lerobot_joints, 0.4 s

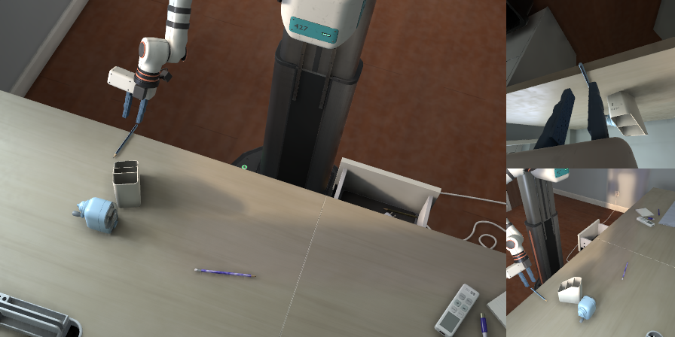R joints -55 51 99 12 -18 40, 232 -424 58, 45 -8 -89, 5 100 -6, 30. Torso joints 884. Camera 1308 163 1689, -53 -12 -84, -32 94 7
{"j1.pos": -54.9, "j2.pos": 51.1, "j3.pos": 98.8, "j4.pos": 11.9, "j5.pos": -17.9, "j6.pos": 40.2, "grip.pos": 31, "t1.pos": 884.3}

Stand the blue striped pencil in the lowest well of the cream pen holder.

{"j1.pos": -56.4, "j2.pos": 52.0, "j3.pos": 97.0, "j4.pos": 12.9, "j5.pos": -13.0, "j6.pos": 43.4, "grip.pos": 31, "t1.pos": 884.3}
